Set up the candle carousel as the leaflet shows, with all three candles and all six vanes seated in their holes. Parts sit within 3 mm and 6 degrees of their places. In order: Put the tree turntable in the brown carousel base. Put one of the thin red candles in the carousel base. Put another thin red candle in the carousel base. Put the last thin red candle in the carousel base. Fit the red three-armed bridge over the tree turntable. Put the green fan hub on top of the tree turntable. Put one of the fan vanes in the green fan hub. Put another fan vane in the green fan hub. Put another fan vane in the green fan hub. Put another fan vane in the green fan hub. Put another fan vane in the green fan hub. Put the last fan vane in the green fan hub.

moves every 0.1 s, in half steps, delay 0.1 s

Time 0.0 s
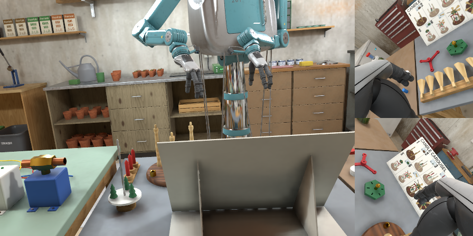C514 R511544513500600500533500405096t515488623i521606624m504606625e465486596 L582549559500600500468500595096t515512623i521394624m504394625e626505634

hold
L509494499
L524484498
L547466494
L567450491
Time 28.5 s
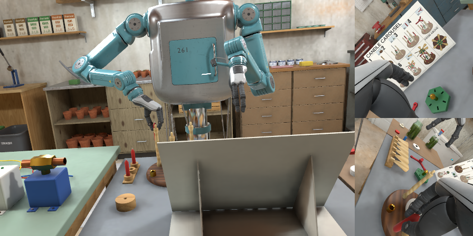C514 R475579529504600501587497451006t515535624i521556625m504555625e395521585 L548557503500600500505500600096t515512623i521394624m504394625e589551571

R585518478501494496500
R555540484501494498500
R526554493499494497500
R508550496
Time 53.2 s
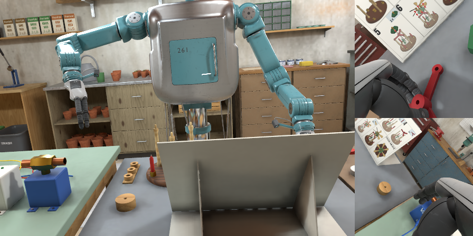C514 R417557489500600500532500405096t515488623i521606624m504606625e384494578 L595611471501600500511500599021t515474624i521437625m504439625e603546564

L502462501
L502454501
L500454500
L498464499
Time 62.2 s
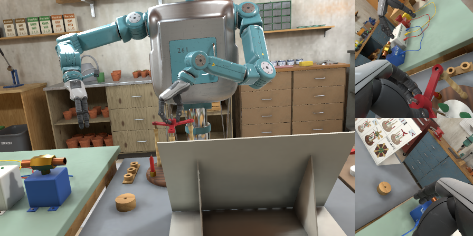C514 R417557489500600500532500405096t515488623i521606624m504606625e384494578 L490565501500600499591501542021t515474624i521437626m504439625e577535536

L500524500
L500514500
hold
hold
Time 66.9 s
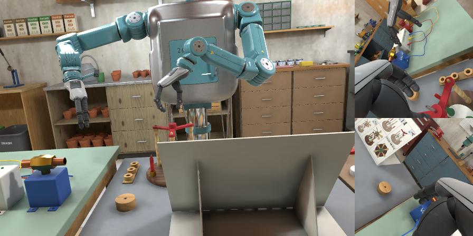C514 R417557489500600500532500405096t515488623i521606624m504606625e384494578 L490552501499600498591501541044t515483624i521424626m504424625e576531531

L587542467502516501500t500516500i500484500m500484500
L589550467503514499500t500517500i500484500m500483500
L589556467501514498500t500517499i500486500m500483500
L592558466500514500500t500513498i500490499m500487499
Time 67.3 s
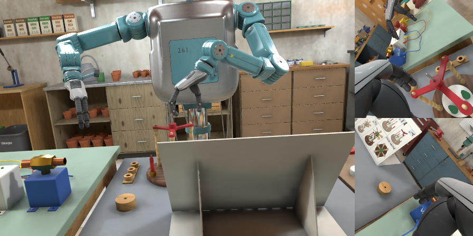C514 R417557489500600500532500405096t515488623i521606624m504606625e384494578 L504556496499600499595501532072t515497625i521409626m504409626e590531533

L594556465500514500500i500493498
R500500500 L594554465500514500500m500497500
L592554466501514498500
L590554465501514498500i500499500
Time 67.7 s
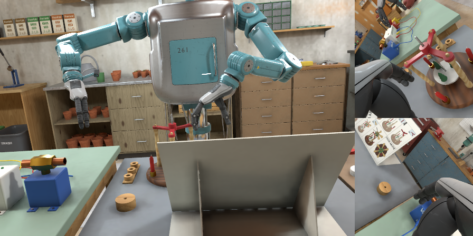C514 R417557489500600500532500405096t515488623i521606624m504606625e384494578 L526570488499600499598501521096t515512623i521395624m504394625e603531537

L589556467501514498500
L585558468500514500500
L573564472500514500500
L556568476500512500500
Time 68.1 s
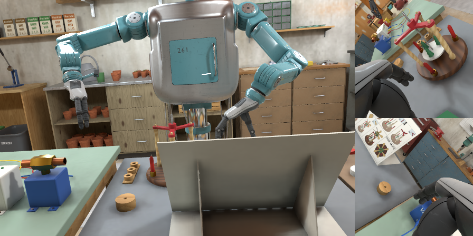C514 R417557489500600500532500405096t515488623i521606624m504606625e384494578 L545582481500600500599500511096t515512623i521394624m504393626e609529539

L531562486501508498500
L510548495499504497500
L500528500
hold
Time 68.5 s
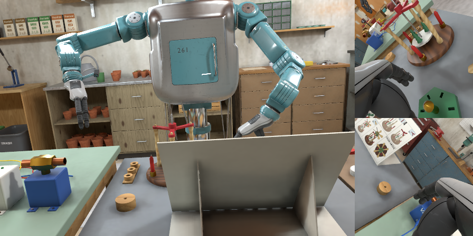C514 R417557489500600500532500405096t515488623i522606624m504606625e384494578 L553594477500600500600500505096t515512623i521394624m504393626e605530538

hold
hold
L499518502
L499536502500502500500
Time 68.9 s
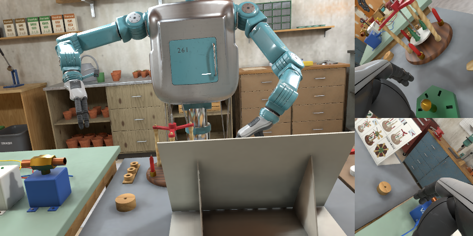C514 R417557489500600500532500405096t515488623i521606624m504606625e384494578 L553596477500600499600500505096t515512623i521394624m504393626e605530538

L499548504
L499550502
L499548502
L500540500
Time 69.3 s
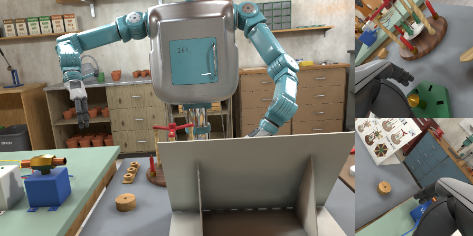C514 R417557489500600500532500405096t515488623i521606624m504606625e384494578 L552606478500600500600500504096t515512623i521394624m504393626e600532538

L500526500
L499512497
hold
hold
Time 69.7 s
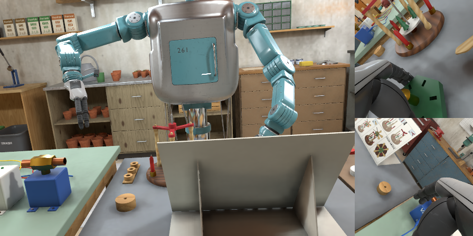C514 R417557489500600500532500405096t515488623i521606624m504606625e384494578 L552611478500600500600500504096t515512623i521394624m504393626e596533537

hold
Lt500490502i500505502m500505500
hold
Lt500492501i500505501m500504500
Lt500501500i500499500m500504500
Lt500501500i500499500m500504500
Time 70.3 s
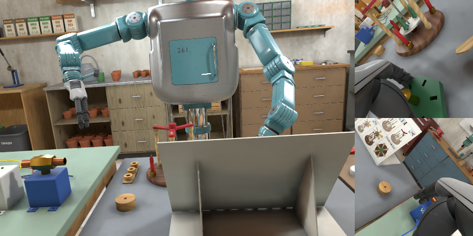C514 R417557489500600500532500405096t515488623i522606624m504606625e384494578 L552611478500600500600500504091t515505624i521398625m504398626e596533537

Lm500504500
Lt500494501i500505501m500501500
Lt500486502i500509502m500502500
Lt501479502i500512502m500505500
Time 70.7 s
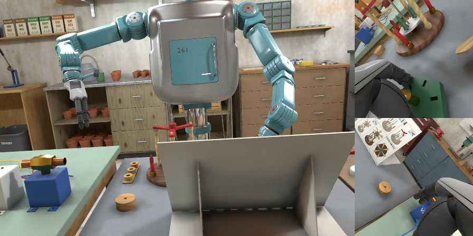C514 R417557489500600500532500405096t515488623i521606624m504606625e384494578 L552611478500600500600500504091t515506624i521399626m504401625e596533537

Lt501479502
L502494501t501479502i499511502
L502484501
L500468500
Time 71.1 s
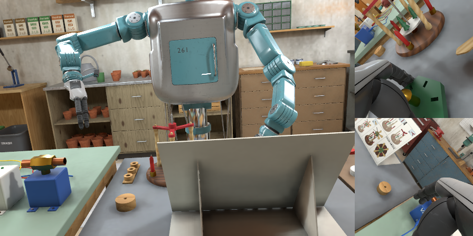C514 R417557489500600500532500405096t515488623i521606624m504606625e384494578 L552610478500600500600500504089t515505624i521400626m504402625e596533537

L498456499
L498452499
L500458500
L500470500
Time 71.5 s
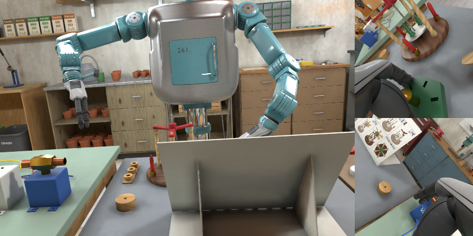C514 R417557489500600500532500405096t515488623i521606624m504606625e384494578 L552601478500600499600500504089t515505624i521400626m504402625e601532538

hold
L500496500
hold
hold
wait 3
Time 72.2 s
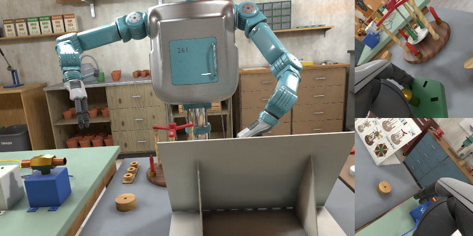C514 R417557489500600500532500405096t515488623i521606624m504606625e384494578 L552598478500600500600500504089t515505624i521400626m504402625e603531538

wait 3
L497480501
L495458502
L478438509502502501500
L455428517
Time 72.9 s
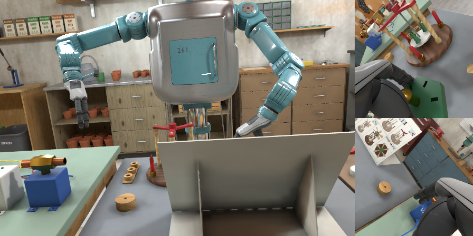C514 R417557489500600500532500405096t515488623i521606624m504606625e384494578 L551592478500600500600500504089t515505624i521400626m504402625e605531538

L435426525e505488491
L423428529502502501500
L420432532
L419434534501502503500
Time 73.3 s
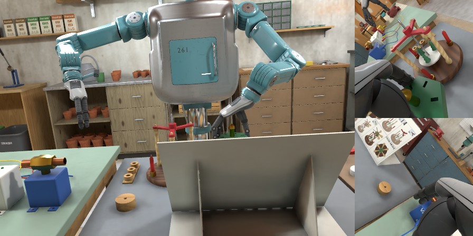C514 R417557489500600500532500405096t515488623i521606624m504606625e384494578 L537577484500600501600500502089t515505624i521400626m504402625e606528537

L420432532501502503500
L418432531
L416434530502502501500
L415434532502504501500i500509502
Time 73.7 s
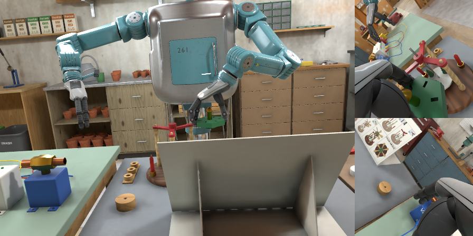C514 R417557489500600500532500405096t515488623i521606624m504606625e384494578 L520563491499600501600501501089t515505624i521400626m504402625e600527532

L416434530
L418436531
L417436533502502501500
L419442534
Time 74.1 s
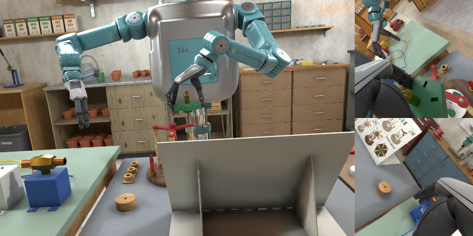C514 R417557489500600500532500405096t515488623i521606624m504606625e384494578 L502549497499600502600501499089t515505624i521400626m504402625e588524526

L435476525499502502500
L456512515499502502500
L479536505
L494540500
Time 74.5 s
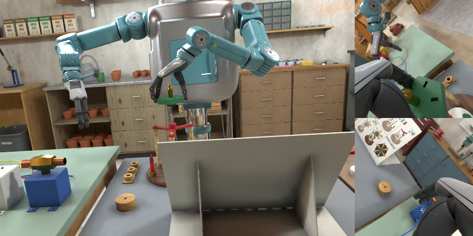C514 R417557489500600500532500405096t515488623i521606624m504606625e384494578 L490546502499600502600501498089t515505624i521400626m504402625e577522524

L500526500
hold
hold
hold
L501500498
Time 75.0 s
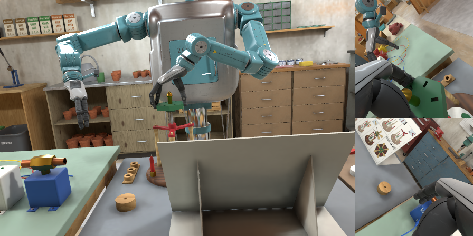C514 R417557489500600500532500405096t515488623i521606624m504606625e384494578 L490551502499600502600502498089t515505624i521400626m504402625e576524525

hold
hold
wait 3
Lt502479502i499508502m500504501
hold
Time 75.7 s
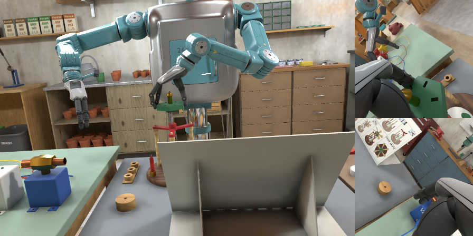C514 R417557489500600500532500405096t515488623i521606624m504606625e384494578 L490551502498600502600502498089t515505624i521400626m504402625e577524525

hold
hold
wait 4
L501508498503500499500
L501516498504500500500
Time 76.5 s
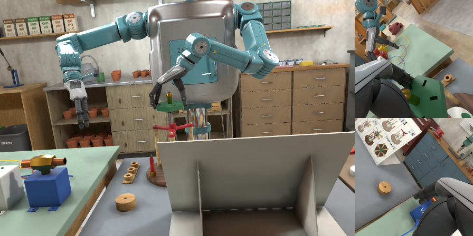C514 R417557489500600500532500405096t515488623i521606624m504606625e384494578 L490551502498600502600502498088t516504625i521399626m504401626e577524525

L501524498
L501530498
L500532500t500481502i499510502m500506500
L498530499
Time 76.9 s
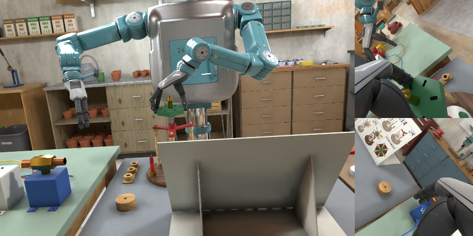C514 R417557489500600500532500405096t515488623i521606624m504606625e384494578 L490556501499600504600501498088t516504625i521399626m504401626e576526526

L500520500
hold
hold
hold
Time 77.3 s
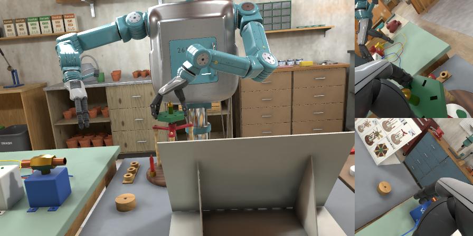C514 R417557489500600500532500405096t515488623i522606624m504606625e384494578 L490560501499600504600501498088t516503625i520400626m504401626e577527528

hold
hold
hold
hold
Lt499481501i500510502
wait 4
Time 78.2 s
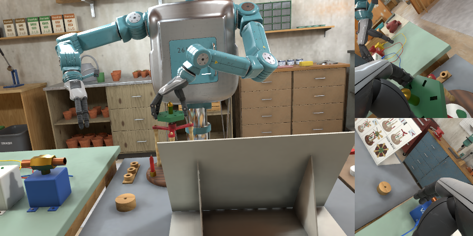C514 R417557489500600500532500405096t515488623i521606624m504606625e384494578 L490560501499600504600501498088t515503625i521400626m504401626e577527528

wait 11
L499498497t500485502i500507502m501506501
Lt500494501i500503501m500502500
Lt500501500i499500500m500499500
L500498500t500501500i500499500
Lt500501500i500499500m500498500
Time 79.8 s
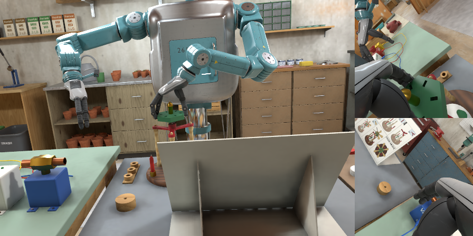C514 R417557489500600500532500405096t515488623i521606624m504606625e384494578 L490560501499600504600501498091t515505624i521399626m504400626e576527527

Lt500501500i500498499m500497500
Lt500505499i500497499m500495500
L500498500t500505499
L500482500t500504499i500495499
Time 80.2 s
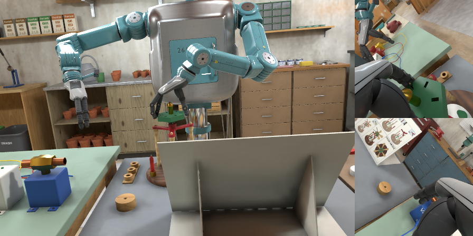C514 R417557489500600500532500405096t515488623i522606624m504606625e384494578 L490559501499600504600501498096t515509624i521398625m504396626e576527527

L500464500
L500448500
L500440500
L499434502
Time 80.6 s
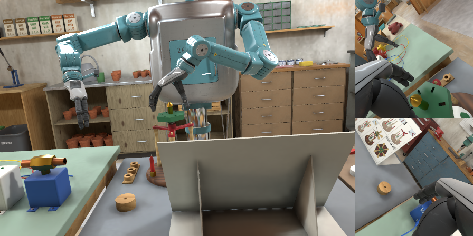C514 R417557489500600500532500405096t515488623i521606624m504606625e384494578 L490551501499600504600502498096t515512623i521394624m504394626e576525526

L504440508t500498501i500508502m500502500
L523476530500502500500t500492501i500513501m500508499
L545520555t500489501i500515501m500511500
L559548571498502499500t500488500i500511500m500512500
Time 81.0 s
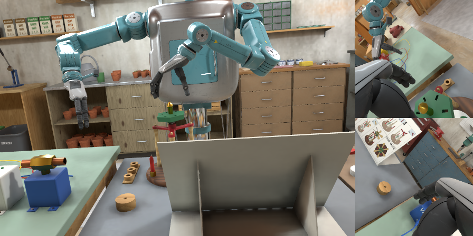C514 R417557489500600500532500405096t515488623i521606624m504606625e384494578 L493543505499600504600501497089t515506624i521405625m504400625e577522523

L559558576t500488500i500512500m500512500
L554560572t500488500i500512500m500512500
L554562567t500487500i500511500m500512500
L562564557501502498500t500488500i500512500m500512500
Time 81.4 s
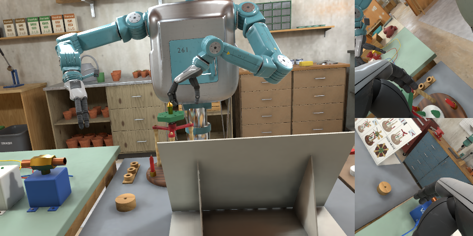C514 R417557489500600500532500405096t515488623i521606624m504606625e384494578 L505555520499600502600501497058t515491624i521420625m504415625e592531533

L570564548499502497500t500490500i500512500m500512500
L575566533t500491500i500506500m500512500
L580566519t500490500i500506500m500507500
L587564507500502500500t500492500m500506500
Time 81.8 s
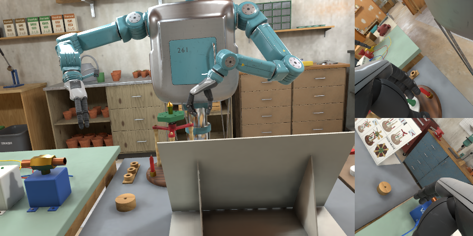C514 R417557489500600500532500405096t515488623i522606624m504606625e384494578 L520569529500600502600500496032t515478624i521432626m504430626e608535546

L591560498498502499500t500496500m500504500
L592560494i500502499m500502499
L589560495t501494499i500504499m500503499
L575566498498500499500t500499500i500499500m500501500
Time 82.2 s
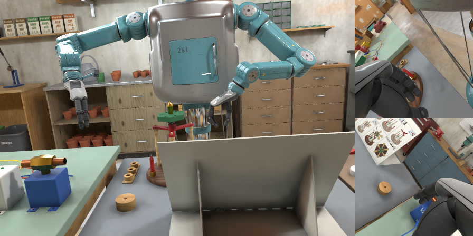C514 R417557489500600500532500405096t515488623i521606624m504606625e384494578 L537580529500600501600500495022t515473625i521436625m504435625e625530557

L558572500
L533566502
L513550500m500499500
L500528500500502500500
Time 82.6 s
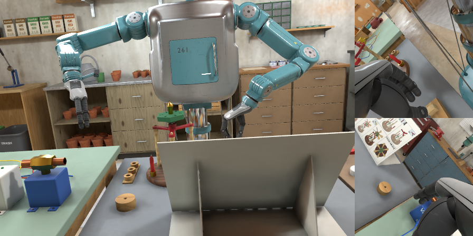C514 R417557489500600500532500405096t515488623i521606624m504606625e384494578 L550595529500600500600500495021t515471624i521435625m504436625e631527563

hold
hold
hold
L501518498
L498536499498498499500
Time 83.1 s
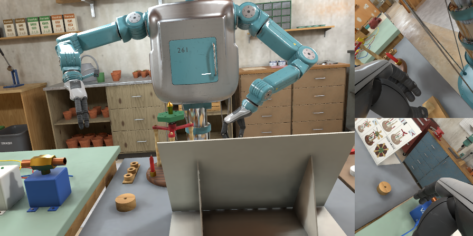C514 R417557489500600500532500405096t515488623i521606624m504606625e384494578 L549598529500600500600500494021t515471625i521435625m504435625e629528563

L497542501
L497536501t500497500i500502500m500503500
L500524500t500494500i500505500m500505500
L500512500m500505500
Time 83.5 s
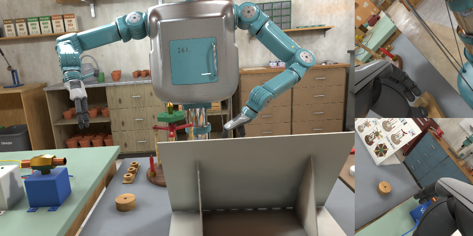C514 R417557489500600500532500405096t515488623i521606624m504606625e384494578 L549605529500600499600500495020t515471625i521435625m504436625e627531564

L500504500t500495500i500505500m500505500
Lt500495500i500505500m500505500
Lt500499500i500505500m500501500
Lt500496498i500502499m500501499
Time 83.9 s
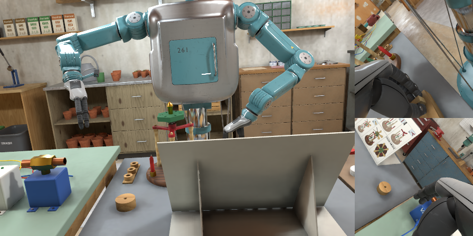C514 R417557489500600500532500405096t515488623i521606624m504606625e384494578 L549607529500600499600500495009t515465625i521441626m504441626e626532564

Lt501492497i500503498m500502498
L502500501t501488496i500505497m500503498
L502488501i500506498
L499476502t501490497m500504499
